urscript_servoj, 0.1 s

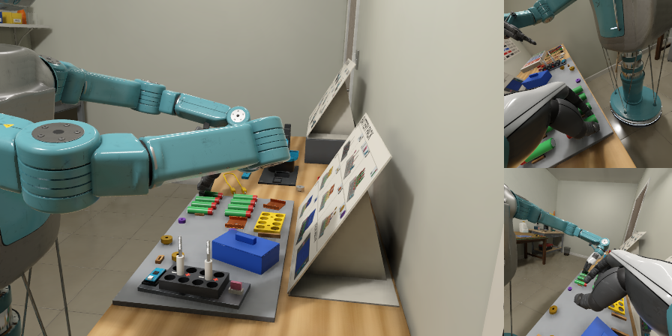R joints 89 19 -78 56 142 -81 -46, 496 -14 180, -56 32 -77, 11 94 32, 15, tips 16 25 125, 16 68 125, 6 44 75. L joints 77 54 -80 70 121 -91 -77, 441 329 28, -34 3 -94, 9 100 0, 4, tips 15 -33 125, 16 -61 126, 6 -44 69. Torso joints 282. Camera 611 -827 442, -3 96 -28, 100 4 2
servoj([1.5472, 0.3358, -1.3677, 0.9775, 2.4807, -1.4129, -0.7987]) # right
rq_move(215) # right
set_thumb([0.016, 0.025, 0.125]) # right
set_index([0.016, 0.068, 0.125]) # right
set_middle([0.006, 0.044, 0.075]) # right
servoj([1.3489, 0.9498, -1.3908, 1.2189, 2.1065, -1.5920, -1.3395]) # left
rq_move(244) # left
set_thumb([0.015, -0.033, 0.125]) # left
set_index([0.016, -0.061, 0.126]) # left
set_middle([0.006, -0.044, 0.069]) # left
set_torso([0.282])

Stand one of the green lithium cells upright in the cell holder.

servoj([1.5472, 0.3367, -1.3677, 0.9789, 2.4807, -1.4124, -0.7984]) # right
rq_move(214) # right
set_thumb([0.015, 0.026, 0.125]) # right
set_index([0.015, 0.068, 0.125]) # right
servoj([1.3905, 0.9733, -1.3668, 1.2629, 2.1173, -1.6327, -1.2851]) # left
rq_move(255) # left
set_thumb([0.016, -0.044, 0.121]) # left
set_index([0.017, -0.051, 0.122]) # left
set_middle([0.006, -0.044, 0.066]) # left
